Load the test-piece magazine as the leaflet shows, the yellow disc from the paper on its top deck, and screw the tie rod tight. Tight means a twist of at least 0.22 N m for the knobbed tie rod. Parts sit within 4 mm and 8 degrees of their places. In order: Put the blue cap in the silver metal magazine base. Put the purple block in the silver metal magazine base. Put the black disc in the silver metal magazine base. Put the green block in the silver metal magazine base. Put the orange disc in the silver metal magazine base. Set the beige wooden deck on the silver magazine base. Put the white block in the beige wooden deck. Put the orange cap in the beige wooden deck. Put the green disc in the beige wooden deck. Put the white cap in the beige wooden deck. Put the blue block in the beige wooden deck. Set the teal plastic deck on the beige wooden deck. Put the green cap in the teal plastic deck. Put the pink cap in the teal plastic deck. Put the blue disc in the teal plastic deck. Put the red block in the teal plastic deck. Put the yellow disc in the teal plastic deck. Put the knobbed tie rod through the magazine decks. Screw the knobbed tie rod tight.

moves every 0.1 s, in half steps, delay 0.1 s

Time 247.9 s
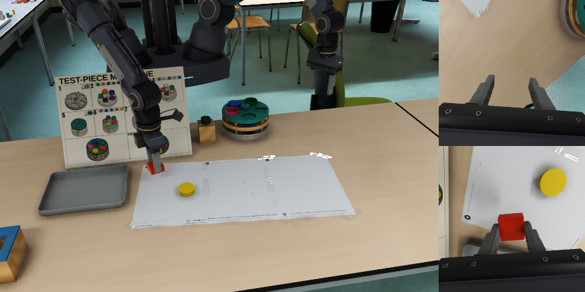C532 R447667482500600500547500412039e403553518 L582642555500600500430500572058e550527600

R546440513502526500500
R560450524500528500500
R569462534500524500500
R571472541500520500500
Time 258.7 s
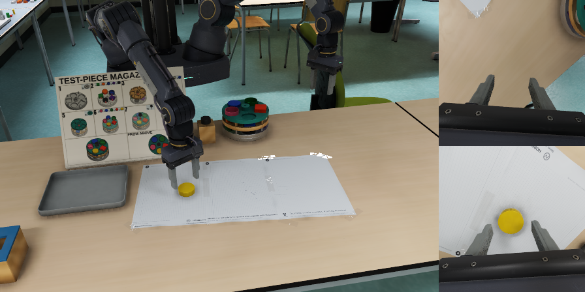C532 R469675470500600499423500436065e428570520 L583642555500600500430500572058e550527600

R499534506
R497520504
R498508502
R498502502
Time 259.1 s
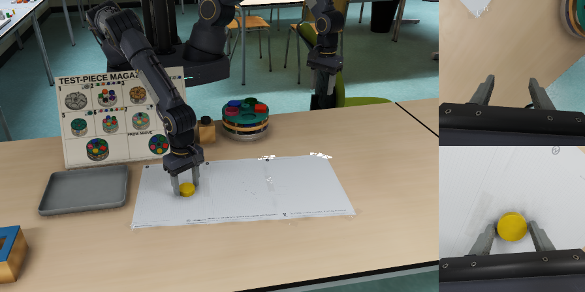C532 R469682471500600499423500436058e429575519 L583642555500600500430500572058e550527600

hold
R497498504500500500492
R498498502
hold
hold
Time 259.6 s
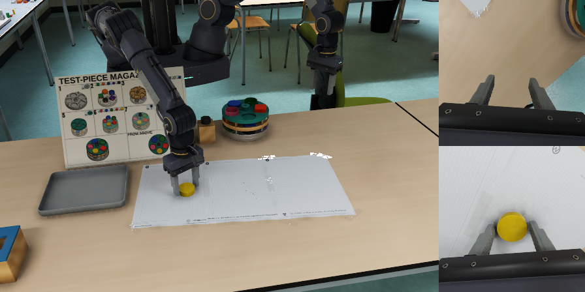C532 R469682471500600499423499436054e429575519 L583642555500600500430500572058e550527600

R498500502500500500492
hold
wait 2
R497494504500500498492
R499486504
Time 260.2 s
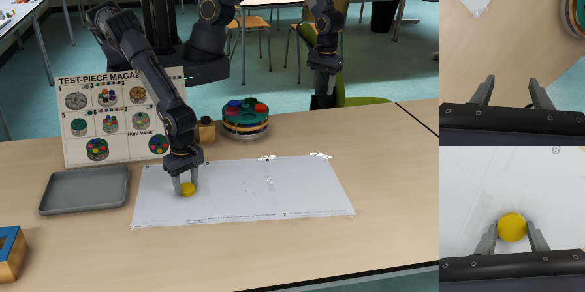C532 R469682471500600499423499436048e430575519 L583642555500600500430500572058e550527600

R500472502
R502458502
R501446504
R504440509500502500500
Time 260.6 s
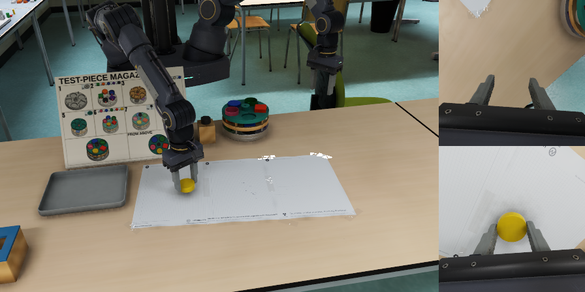C532 R470677472500600500423500436048e429571520 L583642555500600500430500572058e550528600

R516440522500504500500
R528442534500508500500
R539452549500512500500
R547460561500514500500
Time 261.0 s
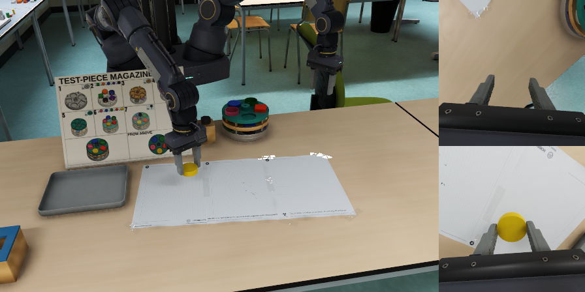C532 R473665476500600499421500439048e429560523 L583642555500600500430500572058e550528600

R554470568500514500500
R556476568500514500500
R557478571500516500500
R554478568500516500500
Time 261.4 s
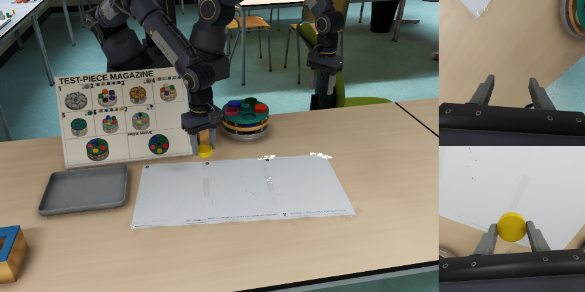C532 R485658489500600499415500448048e436552531 L583642555500600500430500572058e550528600

R552480568502514500500
R550482567502514500500
R545482570500514500500
R543482572500514498500
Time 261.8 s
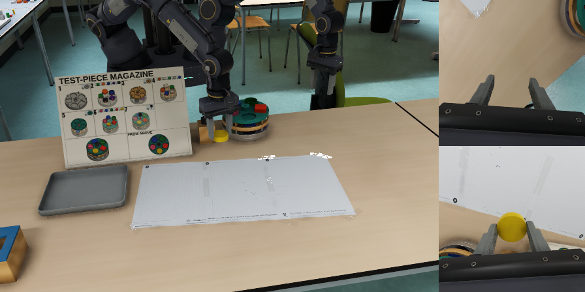C532 R496654504499600500409499458048e444548539 L583642555500600500430500572058e550527600

R543482572500512498500
R542486574500512500500
R540490573500512500500
R534494574500512500500
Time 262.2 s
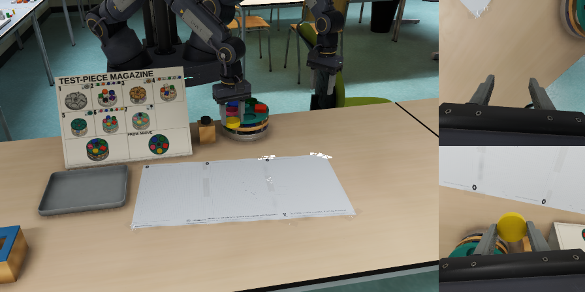C532 R505651517500600500406500466048e450544549 L582642555500600500430500572058e550527600

R530494573500512500500
R529492577500512500500
R529494579500512498500
R529498579500512498500
